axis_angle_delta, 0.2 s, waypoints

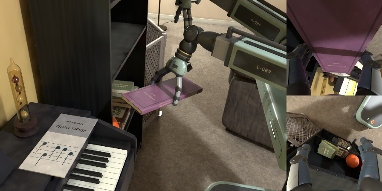R 511 -500 487, 0 0 -100, -50 87 -1, 126, tips 0 -75 146, 12 74 147, -12 74 147. L 527 -13 374, 36 22 -91, -69 72 -9, 123, tips 0 77 144, 12 -66 147, -12 -61 147. Camera 431 952 954, 15 -84 -53, -98 -20 4

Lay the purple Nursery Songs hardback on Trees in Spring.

right position: 0.0 0.0 0.0
left position: -1.1 -3.7 -0.2; rotation: -0.04 0.05 -1.00 7.2; gripper: 10.8; thumb: 0.0 -1.2 0.4; index: 0.0 0.0 0.0; middle: 0.0 2.0 0.2
